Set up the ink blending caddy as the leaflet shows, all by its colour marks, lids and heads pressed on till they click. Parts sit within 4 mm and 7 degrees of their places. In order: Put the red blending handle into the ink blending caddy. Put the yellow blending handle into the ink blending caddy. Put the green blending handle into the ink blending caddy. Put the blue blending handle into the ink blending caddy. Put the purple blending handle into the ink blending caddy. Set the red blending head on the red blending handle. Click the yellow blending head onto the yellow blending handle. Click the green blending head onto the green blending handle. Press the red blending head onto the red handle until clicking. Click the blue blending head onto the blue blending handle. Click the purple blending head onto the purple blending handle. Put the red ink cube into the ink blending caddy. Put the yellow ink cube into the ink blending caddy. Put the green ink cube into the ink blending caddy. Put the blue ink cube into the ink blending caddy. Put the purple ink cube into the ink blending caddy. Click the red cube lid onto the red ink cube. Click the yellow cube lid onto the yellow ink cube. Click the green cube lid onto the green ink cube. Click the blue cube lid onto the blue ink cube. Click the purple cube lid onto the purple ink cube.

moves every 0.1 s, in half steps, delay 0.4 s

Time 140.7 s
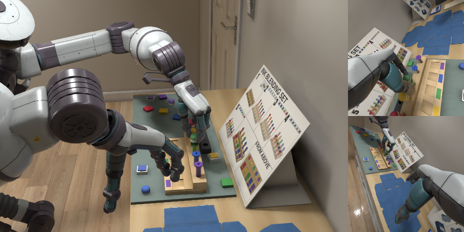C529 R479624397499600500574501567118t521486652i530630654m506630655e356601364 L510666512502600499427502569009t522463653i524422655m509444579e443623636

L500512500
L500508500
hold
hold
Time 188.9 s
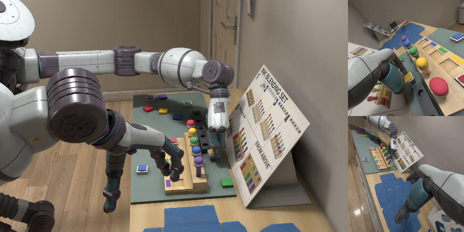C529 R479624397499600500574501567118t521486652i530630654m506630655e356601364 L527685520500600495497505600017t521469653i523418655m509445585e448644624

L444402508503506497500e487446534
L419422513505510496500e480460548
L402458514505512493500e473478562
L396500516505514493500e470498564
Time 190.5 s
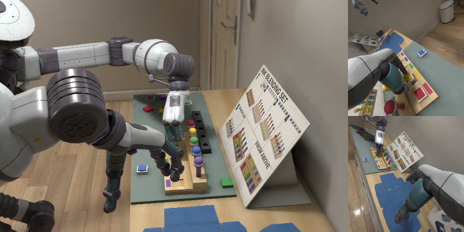C529 R479624397499600500574501567118t521486652i530630654m506630655e356601364 L494681525508600500512499599017t521469653i523418655m509445584e439641645

L500506500
L501510502
L500512503
L500508500
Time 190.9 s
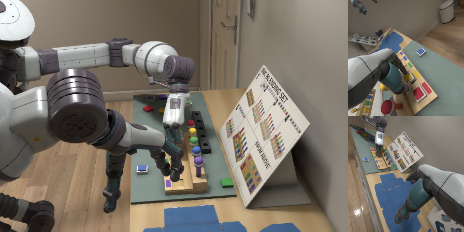C529 R479624397499600500574501567118t521486652i530630654m506630655e356601364 L494682525507600500511499599017t521469653i523418655m509445585e439642645

L499506498
L497502497
L496502495
hold
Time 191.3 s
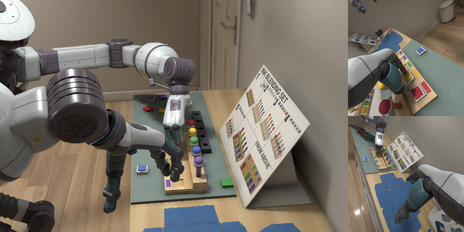C529 R479624397499600500574501567118t521486652i530630654m506630655e356601364 L494684525507600500512499599017t521469653i523418655m509445585e438643645

L499502498497500503500
L501504502495500507500t500496499i500503499
Lt500499500i500501500
Lt500501500i500499500
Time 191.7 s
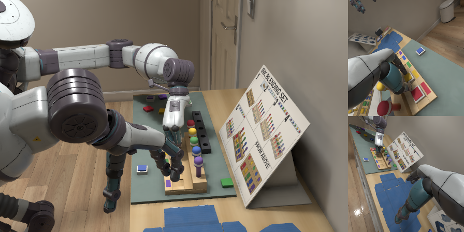C529 R479624397499600500574501567118t521486652i530630654m506630655e356601364 L494685525507600500511499599017t521469653i523418655m509445585e438643645

hold
Lt500501500i500499500
Lt500501500i500499500
Lt500503500i499497500
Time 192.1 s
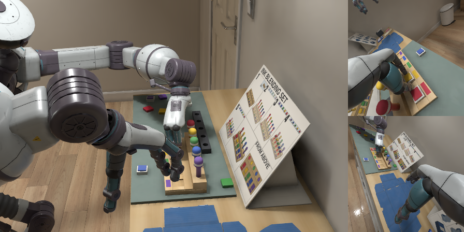C529 R479624397499600500574501567118t521486652i530630654m506630655e356601364 L494685525505600498511501599017t521469653i523417655m509445585e438645645

Lt500504500
hold
Lt501504501
hold
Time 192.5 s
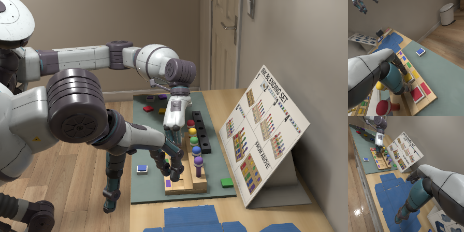C529 R479624397499600500574501567118t521486652i530630654m506630655e356601364 L494685525505600498511501599019t521470653i523416655m509445585e438645645

L501500502
L501498502t501503500
hold
L500498500
hold
Lt500501500
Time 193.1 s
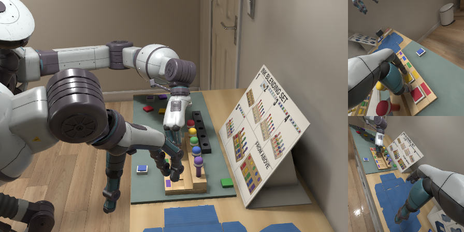C529 R479624397499600500574501567118t521486652i530630654m506630655e356601364 L494685525504600498511501599023t521473654i522414655m509445585e438645644

hold
L500494500
L500482500t499499500e500484503
L499462506t500498500i500499500m500500502e501476502
L502440514t500497500m500500503e499466506
L503428531500492500500t500497500e490462522
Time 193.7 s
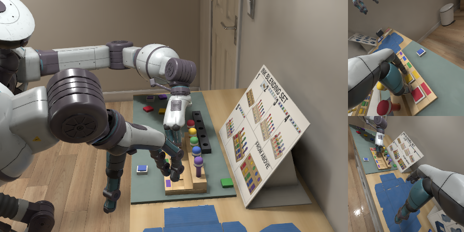C529 R479624397499600500574501567118t521486652i530630654m506630655e356601364 L494684525504600498511501599025t522475653i522414655m509445585e438645644

L507430552498480501500m500500503e477460541
L508444566498470501500i500501500m500500503e464466556
L509458570497462500500m500500503e456472563
L509470570497460500500m500500503e453476563
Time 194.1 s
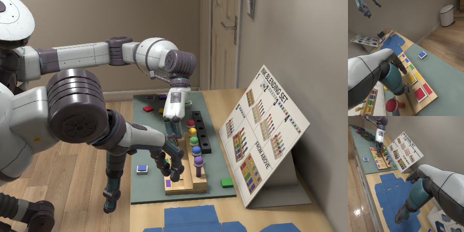C529 R479624397499600500574501567118t521486652i530630654m506630655e356601364 L494676526505600498511501599023t522473653i522412655m509445587e438641645

L510480568498460501500
L511488569500460500500m500500502
L510492568500460500500
L509496570499460498500
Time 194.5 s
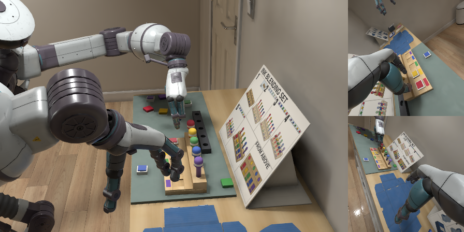C529 R479624397499600500574500567118t521486652i530630654m506630655e356601364 L496665539505600498489503599021t522471653i522413655m509446591e432633655

L510500568497460500500e452484545
L510500568497460500500
L510500568500460500500
L508502569500462500500
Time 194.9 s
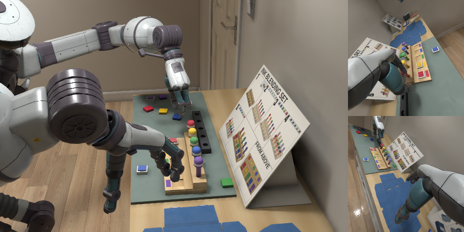C529 R479624397499600500574500567118t521486652i530630654m506630655e356602364 L498663553505600499462503592021t522471653i522413655m509446593e423630666

L510500568500460500500
L510502568499460498500
L510502568499460498500e459490529
L508506569500460500500e461492528
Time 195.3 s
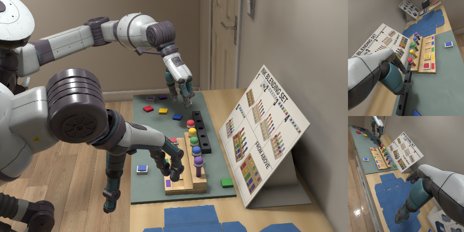C529 R479624397499600500574500567118t521486652i530630654m506630655e356601364 L500663567505600499438504578021t522471653i522413655m509446593e413627675

L508506569500460500500e465494524
L510510568500460500500e467500523
L512510568500460500500e471500519
Re497492500 L510514568500460500500e472500516
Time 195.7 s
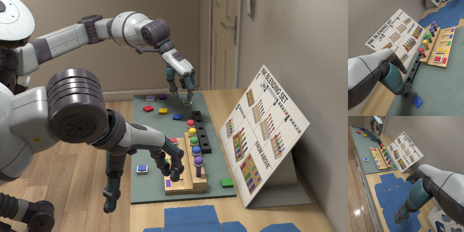C529 R479624397499600500574500567118t521486652i530630654m506630655e356601364 L502663580506600499419505558021t522471653i522413655m509446593e405627681

L508518566500460500500e474504516
L510520568499460498500e475502513
L510528568500460500500
L510530568500460500500
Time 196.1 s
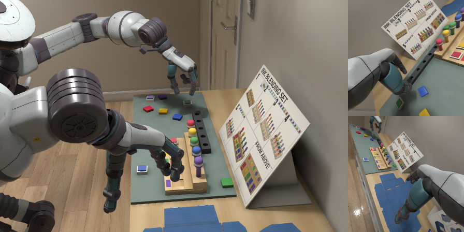C529 R479624397499600500574500567118t521486652i530630654m506630655e356602364 L504665594506600500406505533021t522471653i522413655m509446593e398626686

L508542569500460500500
L510546562500468500500
L510550549500482500500
L504548533501492502500e490514506
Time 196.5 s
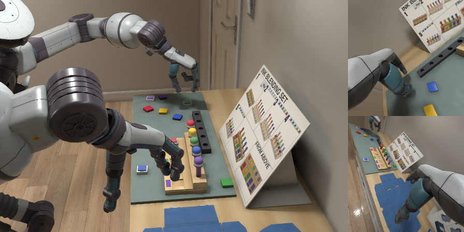C529 R479624397499600500574501567118t521486652i530630654m506630655e356600364 L506669608506600500400506506021t522471653i522413655m509446593e393627689

L501540520e490510506
L502526509502500499500e498506501
L501518502
L500512500
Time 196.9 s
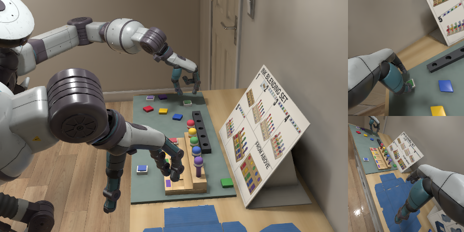C529 R479624397499600500574501567118t521486652i530630654m506630655e356601364 L508678619505600500401505487021t522471653i522413655m509446593e390631690

hold
L500502500
hold
hold
